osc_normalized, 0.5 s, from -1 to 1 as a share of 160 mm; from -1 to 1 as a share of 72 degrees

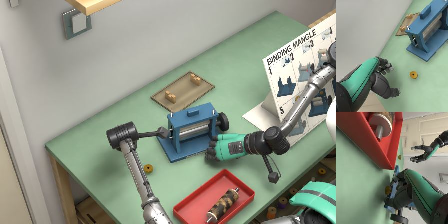R 505 72 836, 65 -26 -71, 40 91 3, 26, tips 15 18 124, 15 75 125, 7 44 75, -10 41 66, -21 39 60. L 631 310 903, 0 0 -100, -82 57 0, 56, tips 15 -11 124, 21 -82 126, 4 -82 125, -13 -83 121, -28 -85 109. Base. Camera -108 850 1967, 52 -49 -70, -68 -74 1

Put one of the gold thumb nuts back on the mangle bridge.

[0.000, 0.004, -0.023, 0.000, 0.000, 0.000, 0.45, 0.000, 0.000, 0.000, 0.000, 0.000, 0.000, 0.000, 0.000, 0.000, 0.000, 0.000, 0.000, 0.000, 0.000, 0.000, 0.000, 0.000, 0.000, 0.000, 0.000, 0.000, -0.17, 0.000, 0.000, 0.000, 0.000, 0.000, 0.000, 0.000, 0.000, 0.000, 0.000, 0.000, 0.000, 0.000, 0.000, 0.000, 0.000, 0.000, 0.000]
